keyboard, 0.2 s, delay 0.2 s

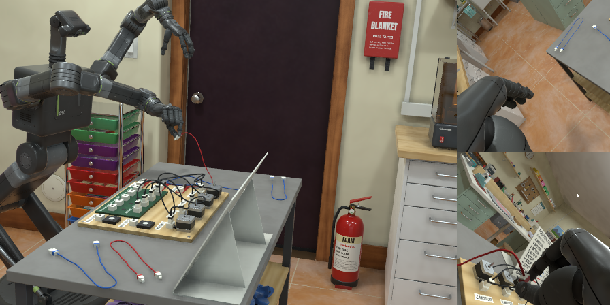R -152 464 2016, 29 75 -60, 63 -62 -47, 0, tips 22 37 125, 16 57 126, 7 45 63, -10 43 56, -22 41 51. L -202 237 2459, 0 100 0, -88 0 48, 96, tips 15 12 123, 21 -106 124, 4 -106 125, -13 -107 122, -28 -104 102. Base. Camera 1498, 1 25 97, 100 -5 0

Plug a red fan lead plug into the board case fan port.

R> a2 r5 s7 i1 e1 l1
